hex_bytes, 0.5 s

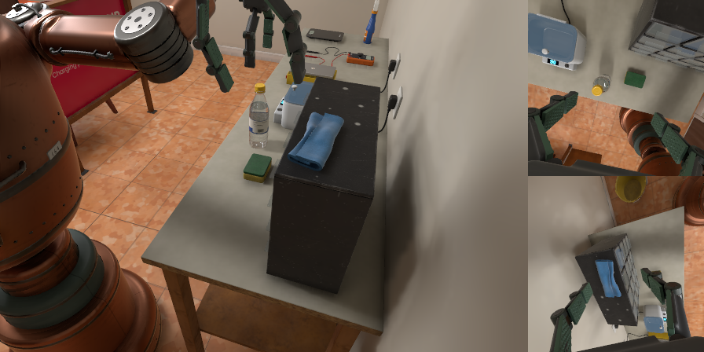R 1 186 428, 33 94 8, -91 30 30, 100. L -1 312 834, 0 100 0, -29 0 -96, 138. Camera 1434, 3 66 75, 100 -4 0

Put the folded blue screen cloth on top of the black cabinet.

80B8067FA80080080145C801801800800800801000
